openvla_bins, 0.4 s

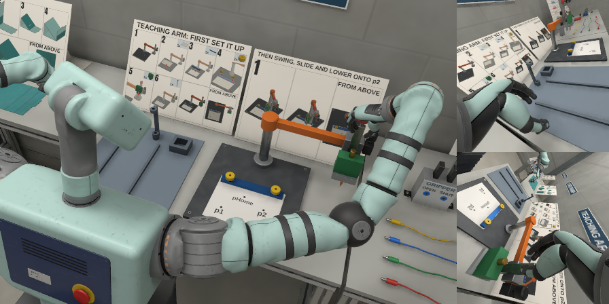R 328 -50 1012, 11 50 86, -80 -47 37, 21, tips 13 23 104, 18 58 105, 3 55 105. L -418 -104 1221, 17 91 39, -85 34 -41, 44, tips 13 -11 104, 18 -68 106, 3 -68 105. Base. Camera 1753, 6 -71 -70

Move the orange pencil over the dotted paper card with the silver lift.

127 110 114 153 129 99 147 128 119 128 128 136 128 128 137 128 128 128 128 128 128 128 141 128 128 128 128 128 128 128 128 128 128 128 128
